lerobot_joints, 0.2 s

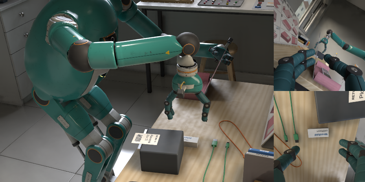R joints 105 73 -66 74 94 -94 -160, 607 -355 97, -1 1 -100, -100 -10 1, 88, tips 0 -53 146, 12 52 147, -12 52 147. L joints 52 34 -1 67 138 -75 27, 591 157 82, 20 -93 31, -88 -3 48, 19, tips 0 19 145, 12 -17 147, -12 -17 147. Torso joints 351. Base. Camera 915 -1310 725, -39 79 -47, 91 41 -8
{"right_j1.pos": 105.2, "right_j2.pos": 73.2, "right_j3.pos": -66.4, "right_j4.pos": 73.9, "right_j5.pos": 93.7, "right_j6.pos": -94.0, "right_j7.pos": -160.1, "right_grip.pos": 70, "right_thumb_x.pos": 0.0, "right_thumb_y.pos": -53.3, "right_thumb_z.pos": 145.6, "right_index_x.pos": 11.5, "right_index_y.pos": 51.8, "right_index_z.pos": 146.5, "right_middle_x.pos": -11.5, "right_middle_y.pos": 52.0, "right_middle_z.pos": 146.6, "left_j1.pos": 52.2, "left_j2.pos": 33.6, "left_j3.pos": -0.6, "left_j4.pos": 67.4, "left_j5.pos": 138.4, "left_j6.pos": -75.3, "left_j7.pos": 26.9, "left_grip.pos": 15, "left_thumb_x.pos": 0.0, "left_thumb_y.pos": 18.5, "left_thumb_z.pos": 145.4, "left_index_x.pos": 11.5, "left_index_y.pos": -17.3, "left_index_z.pos": 146.8, "left_middle_x.pos": -11.5, "left_middle_y.pos": -17.0, "left_middle_z.pos": 146.5, "t1.pos": 350.7, "forward.pos": 0.0, "left.pos": 0.0, "turn_left.pos": 0.0}

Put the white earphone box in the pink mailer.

{"right_j1.pos": 106.4, "right_j2.pos": 74.2, "right_j3.pos": -72.2, "right_j4.pos": 72.9, "right_j5.pos": 95.5, "right_j6.pos": -89.5, "right_j7.pos": -162.2, "right_grip.pos": 70, "right_thumb_x.pos": 0.0, "right_thumb_y.pos": -53.0, "right_thumb_z.pos": 145.3, "right_index_x.pos": 11.5, "right_index_y.pos": 52.0, "right_index_z.pos": 146.4, "right_middle_x.pos": -11.5, "right_middle_y.pos": 52.5, "right_middle_z.pos": 146.5, "left_j1.pos": 52.3, "left_j2.pos": 34.0, "left_j3.pos": -0.4, "left_j4.pos": 68.5, "left_j5.pos": 138.5, "left_j6.pos": -74.7, "left_j7.pos": 27.6, "left_grip.pos": 15, "left_thumb_x.pos": 0.0, "left_thumb_y.pos": 19.4, "left_thumb_z.pos": 145.4, "left_index_x.pos": 11.5, "left_index_y.pos": -16.9, "left_index_z.pos": 146.7, "left_middle_x.pos": -11.5, "left_middle_y.pos": -17.1, "left_middle_z.pos": 146.5, "t1.pos": 346.1, "forward.pos": -0.1, "left.pos": 0.0, "turn_left.pos": 0.0}
